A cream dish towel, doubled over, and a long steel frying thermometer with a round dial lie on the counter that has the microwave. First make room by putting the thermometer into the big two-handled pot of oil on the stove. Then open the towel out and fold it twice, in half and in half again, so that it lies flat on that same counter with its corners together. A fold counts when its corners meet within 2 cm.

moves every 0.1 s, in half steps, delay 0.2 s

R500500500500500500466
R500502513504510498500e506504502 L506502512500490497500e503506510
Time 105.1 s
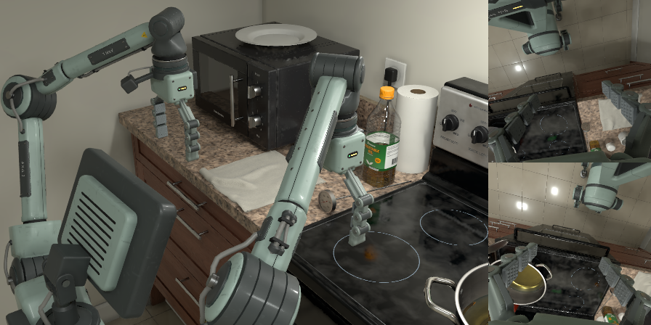C528 R528627438500600500445500584116e498605369 L462627507500600500445500584116e389605522

R501506534508524496500e517508508 L514504531501476496500e509514525
R504510554512538494500e519508515 L523506551501462493500e513520533
R504512569516550492500e510502520 L532508566500450490500
R503512578519558489500e504500524 L536510574500442487500e508516522
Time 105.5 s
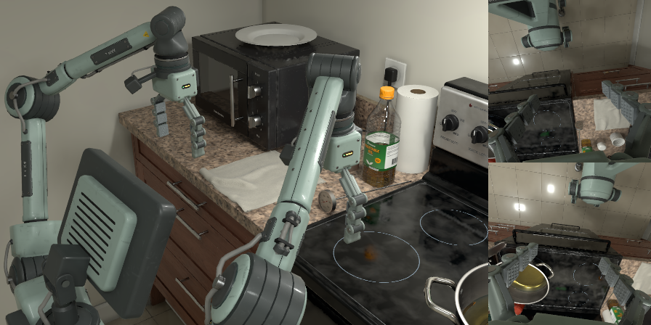C528 R528627442502600503453498588115e500606370 L464627510501600500438501578116e390607524

R502512582521562489500e498494529 L538510578501436486500e512518524
R504516589523564490500e499494534 L540512582503434487500e510510513
R504516589523566490500e494492541 L540512585501436486500e513510515
R505520588525564491500e497494543 L542514583499436484500e517516521
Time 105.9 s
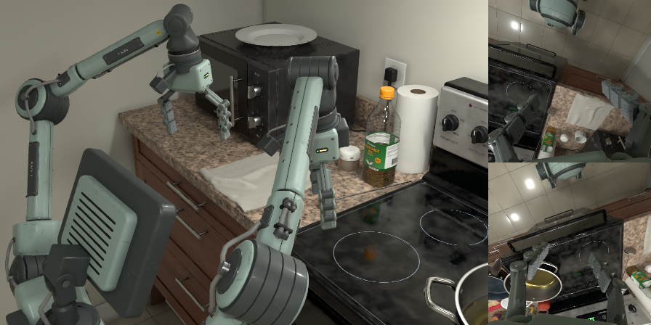C528 R529630461515598514500485599082e501606376 L473630528510599503408508538116e392611530

R504524589529564492500e505502542 L540518585499434484500
R504530589534562496500e503502538 L540522585498434483500e515518519
R504536589537560498500 L542524583495436481500e516526528
R504540589538558500500e496500538 L540528585492438478500e513522523
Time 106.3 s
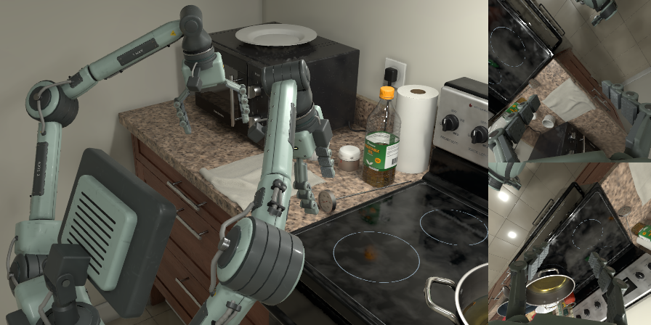C528 R530635481530593522546466582082e500605386 L482633547517598510402519488116e396613533

R504544589541556499500e501504541 L540532585492438478500e514524524
R505544588543556500500 L542532583492436478500e518528526
R505544588543556500500e484500556 L542532583492436478500
R502548588543554503500e488508564 L539534584490438477500
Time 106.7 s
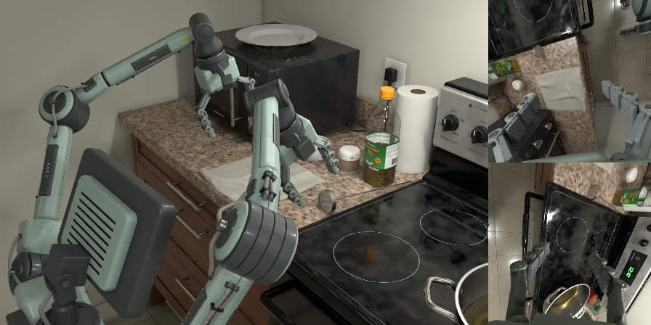C528 R531645501542585532574447541082e499605396 L491640566526596514423529443116e400619539

R504554586545552504500e480508568 L541538580487440477500e524532524
R504558586546548506500e470506568 L541542580487442477500e528536527
R505562585551544507500e482516565 L538546581486444476500
R504564579551540507500e491524564 L537546577484446475500
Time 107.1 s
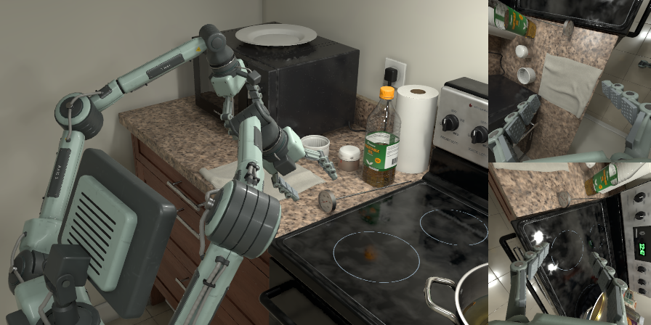C528 R531654518553576537583444495082e495606410 L499647582532593519459532415116e406625543

R504568579551538509500e494532569 L539546574484446475500
R504566579551536509500e507546572 L539546574484448475500
R504566579549536508500e518564575 L538548575484448475500
R503562574548534507500e521574574 L534544570486452476500
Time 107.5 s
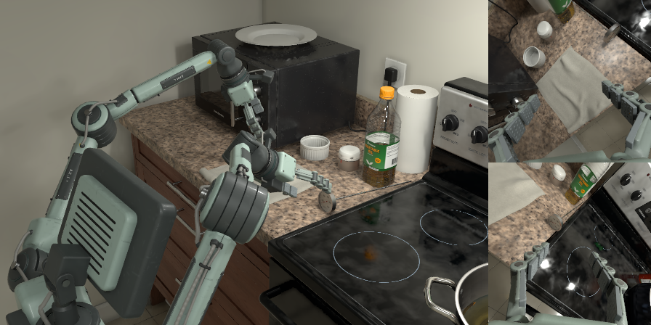C528 R532670539563563546575464445082e492611426 L508659602540589523510521403116e412631547

R502554565542530505500e518576568 L530538562487458477500
R502542552535524504500e514568557 L526530548491466483500
R502532540528520504500e510560543 L522522537493472487500
R502520524516512502500e506540525 L514512524496482492500
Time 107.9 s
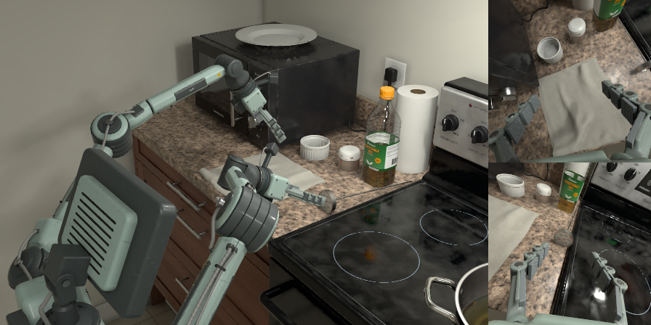C528 R532684555572551548560490420082e496627442 L515668617546584528546505411116e421638549

R501508508506504499500e504516508 L505504509
L500498500501500498500
hold
hold
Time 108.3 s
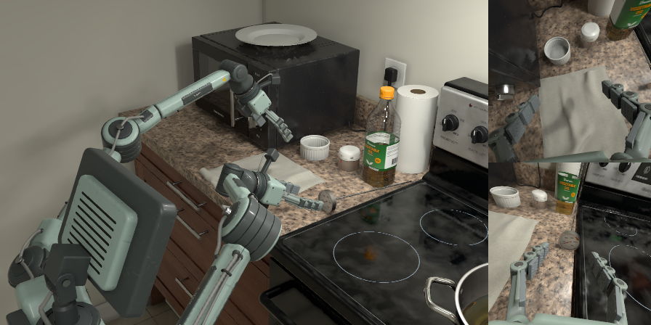C528 R532687559575547547553500415082e498636449 L517671621546583531555500416116e426642549

R511506506
R525514514e519534508
R537522524e530556513
R546528528e525562517 L502502501
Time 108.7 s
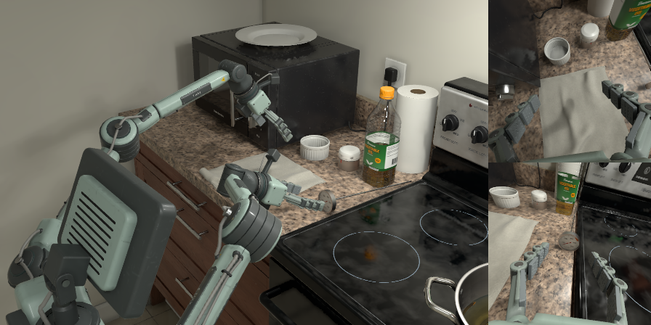C528 R533687559575547547553500415082e498637449 L517671621547583531555500416116e425641549

R543528529e511554519
R540526526
R536520523
R526514518
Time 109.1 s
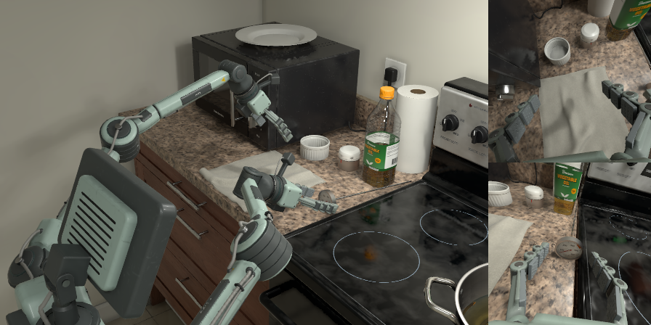C528 R544694566575547547553499415082e502649453 L517671621547583531555500416116e425641549

R514508511
hold
R502500501
hold
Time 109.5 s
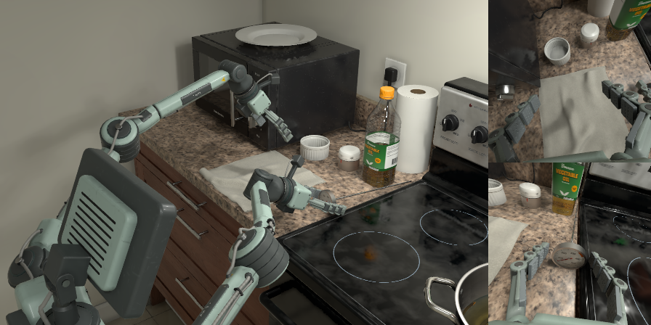C528 R549697569575547547553500415082e502656456 L517671621547583531555500416116e425641549

R500500500500500500460
R500500500502500501460
R500500500502500501460
hold
R500500500500500500460
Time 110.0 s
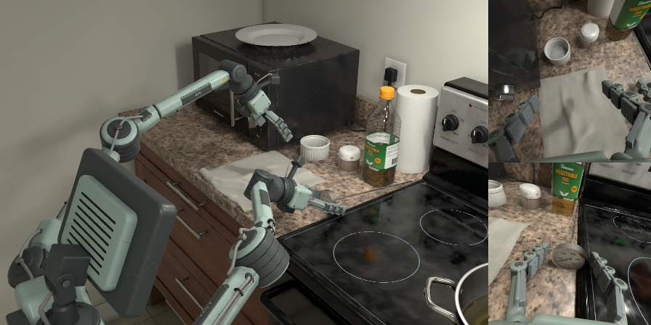C528 R549697569575547547553500415082e502656456 L517671621547583531555500416116e425642549

R500500500498500499460
R500500500500500500460
R500500500500500500490
R500500500500500500490
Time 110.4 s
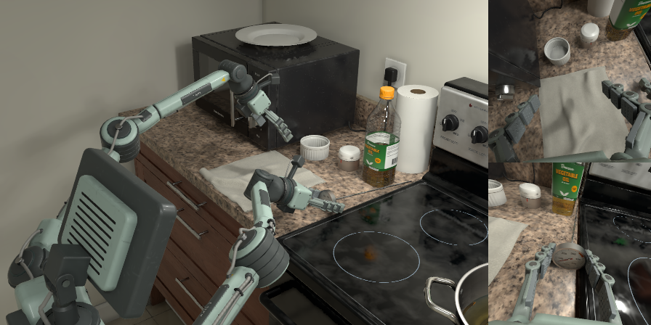C528 R549697569575547547553500415057e502656456 L517671621547583531555500416116e425642549

R500500500500500500490
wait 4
R495478496
R491452488
R490432480
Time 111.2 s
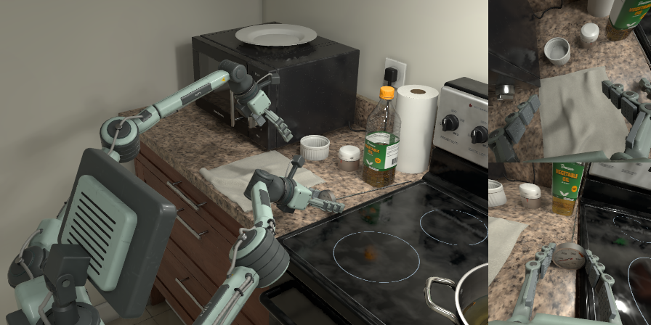C528 R549697569575547547553500415057e502656456 L517671621547583531555500416116e425642549

R492426471500502500500
R498426453
R506430437500504500500
R516438424500506500500
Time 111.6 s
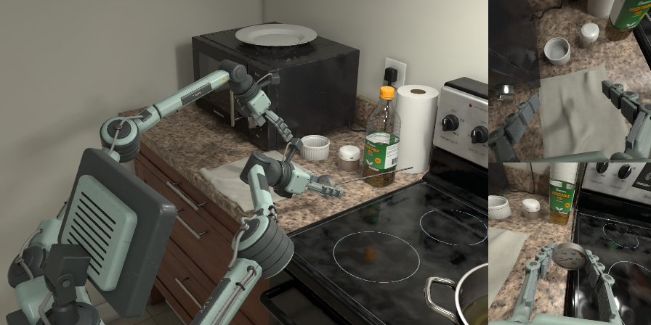C528 R547683565575547547553500415057e503647451 L517671621547583531555500416116e425642549

R522450416499506502500e528444428
R526458414499506502500
R529460411500506500500
R527464410500506500500
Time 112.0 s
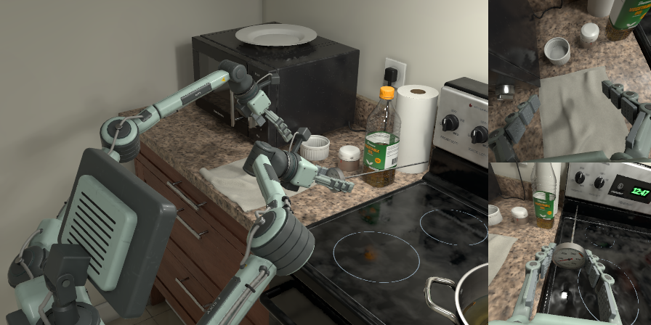C528 R550668546576547545550500414057e510634437 L517671621547583531555500416116e425642549

R527466410499508502500
R527472407498508503500
R528478405498506503500e516478418
R529486404499508502500e512482416
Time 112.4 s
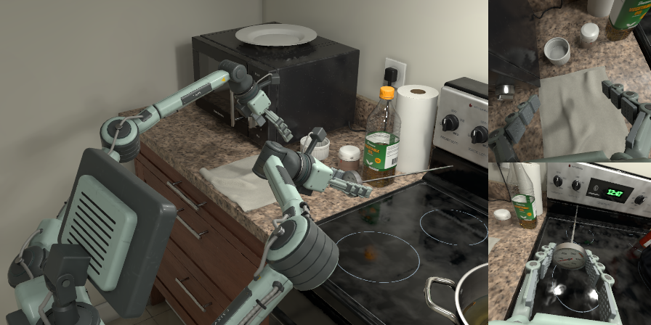C528 R556660526578547541546501411057e516626418 L517671621547583531555500416116e425642549

R528490403498508503500e514490417
R529494401498508503500e512496416
R529494401498508503500e511500415
R528496403498508503500e510504416
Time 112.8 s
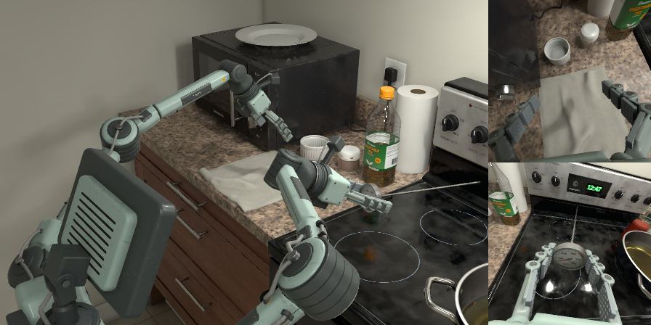C528 R561657507579549538543501410057e519622399 L517671621547583531555500416116e425642549

R528496403498508503500e505508415
R528496403498506503500e502514416 L500500500
R529494401498506503500e500518416
R529494401498508503500e496520418
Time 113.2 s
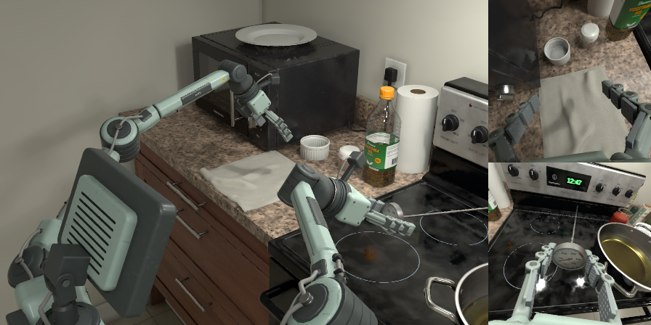C528 R568656483580551533538501407057e521623380 L517671621547583531555500416116e425641549

R528496403496508505500e495524422
R528496403496508505500e492528423
R528494403499508504500e489532423
R527494404500508503500e488536427
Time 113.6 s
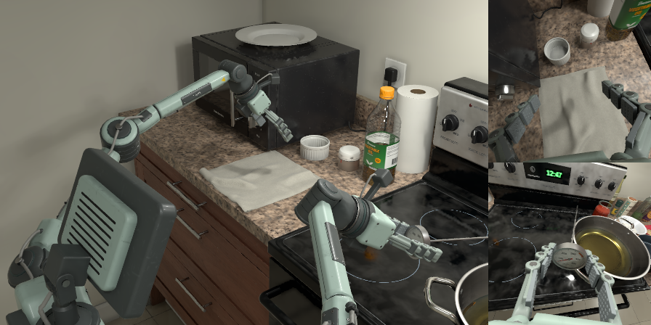C528 R573654463580553529534500406057e521628361 L517671621547583531555500416116e425642549

R524494407498506503500e486536433
R522496416498506503500
R520496429499506502500
R516496444497504500500e501538470
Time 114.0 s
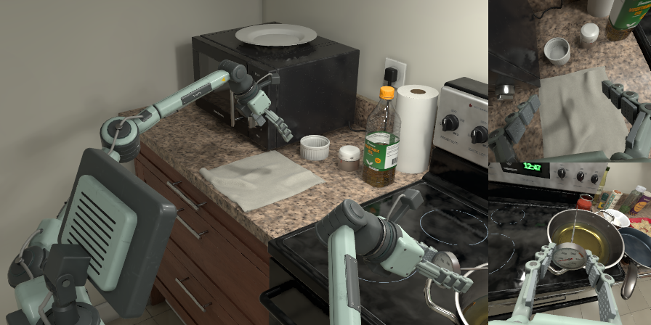C528 R580653440579556525530501404057e518636344 L517671621547583531555500416116e425642549

R512496459499504502500e503532480
R507500478
R502500494
hold
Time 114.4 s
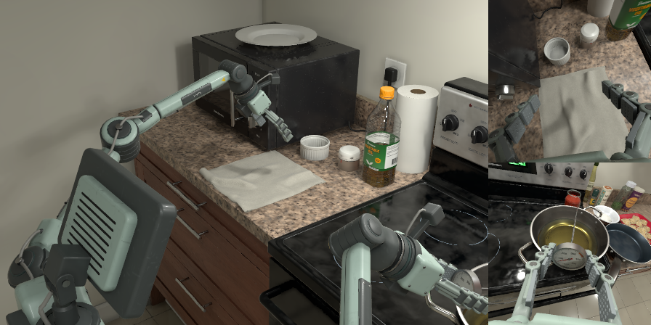C528 R583652428579557522527501404057e517644336 L517671621547583531555500416116e425642549

hold
R500520500497500508500
R501540498495500516500
R504552498495500519500
R504556498495500519500
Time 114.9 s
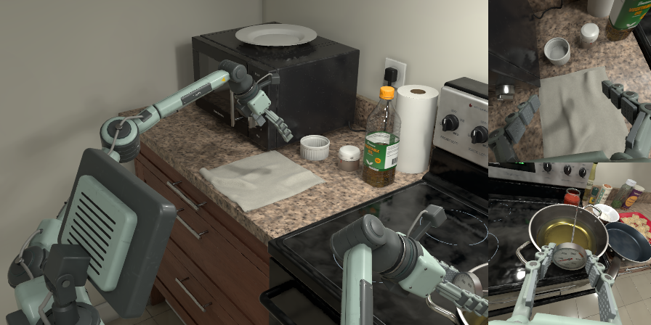C528 R583653428579558522526500404057e518645336 L517671621547583531555500416116e425642549

R504554501497500513500
R504548501498500506500
R503538500e501508496
R502526501e498502496
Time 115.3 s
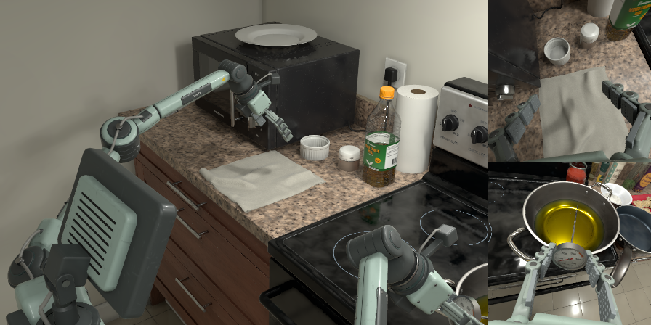C528 R584666428569569519526500404057e520647337 L517671621547583531555500416116e425642549

R499510502
R500502500
hold
R500500500
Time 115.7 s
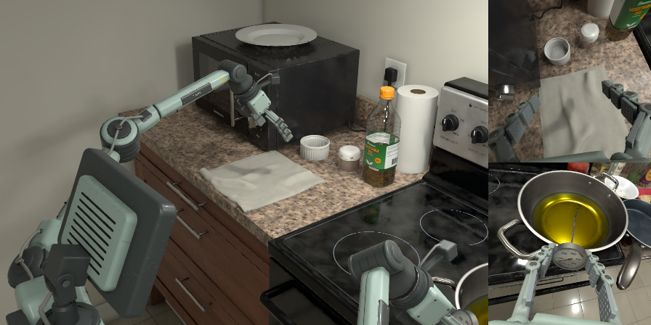C528 R584672428569570519526500404057e520648336 L517671621547583531555500416116e425642549

R500500500500500500523
R500500500
hold
hold
hold
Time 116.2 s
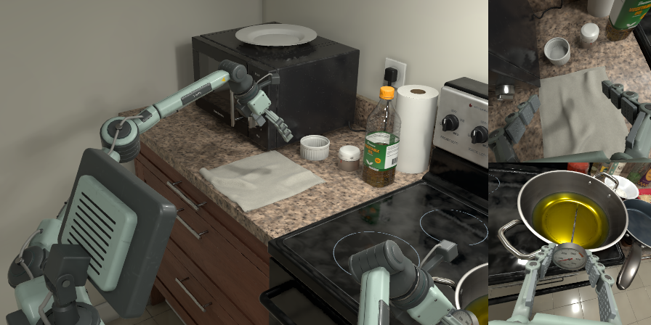C528 R584672428569570519526500404059e520648336 L517671621547583531555500416116e425642549

hold
hold
hold
R484484498500500500464 L500500500500500500460
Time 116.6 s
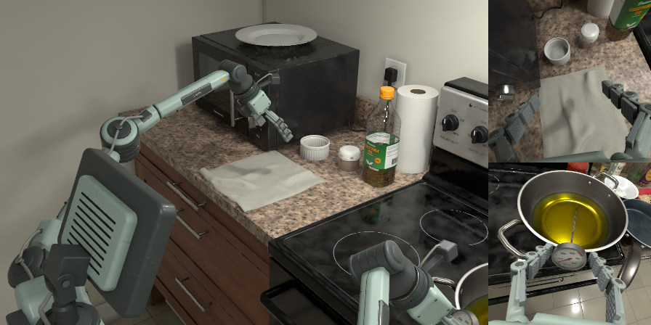C528 R584672428569570519526500404079e520648336 L517671621547583531555500416116e425642549

R467468497500498500500 L500500500500500500460
R452458506500496500500 L503502500500500500460
R444456520501494498500 L507506498
R443464547502488497500 L511512496500500500460
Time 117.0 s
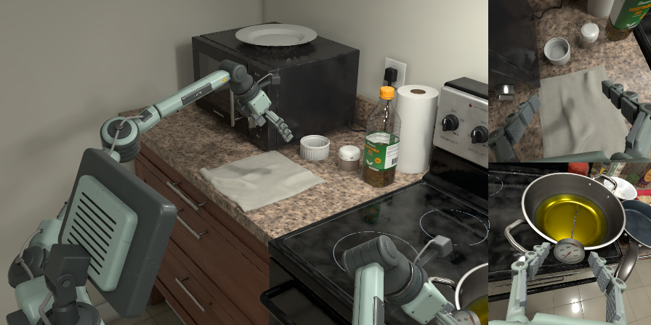C528 R582670428569570519527500404080e519647336 L517671621547583531555500416116e425642549

R445476571504482495500e502466527 L514512495500500500460
R448486583503480492500e504464534 L516514495500500500460
R449488585505480491500e506468538 L516514495
R451488586503480492500e506470541 L515514494
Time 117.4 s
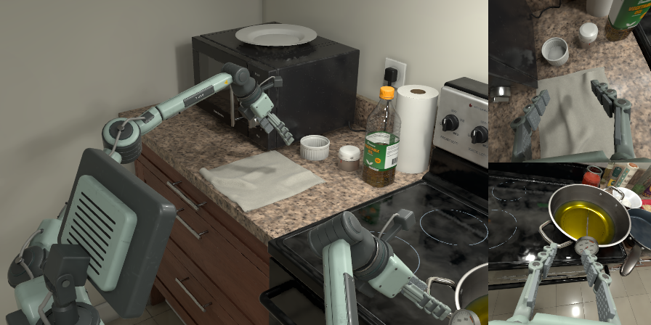C528 R568661437569568527536501407045e518642339 L519673620547583531555500416077e427642549

R451488586505478494500e506470545 L515514494
R451488586505478494500e506470545 L516514495
R451488586505480494500e505470549 L516514495
R452492587504478495500e505474555 L516514495
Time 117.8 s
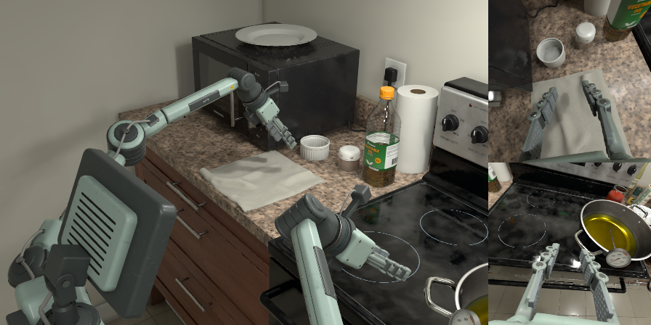C528 R557658457568563539550500413044e520634349 L523676619547583531555500416051e429644548

R457500588500478497500e509478560 L516514495
R464510591496478502500e510480569 L515514494
R469516592492478507500e511486574 L514514495
R471520592491478508500e510492579 L515514497
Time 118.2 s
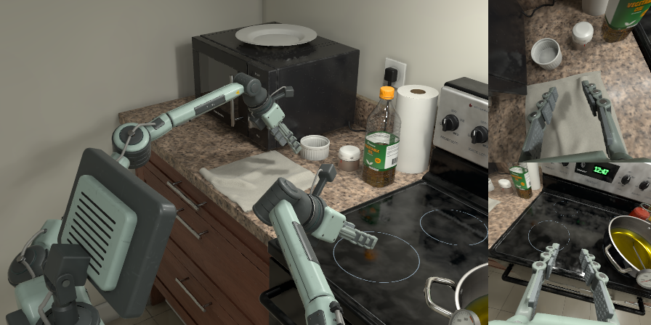C528 R546656476563560550563499422044e521627362 L527679617547583531555500416051e432645548

R474522592490478510500e509496580 L516512495
R473522593490478510500 L515514494
R473522593491480508500 L515514494
R474522592491480508500 L514514495
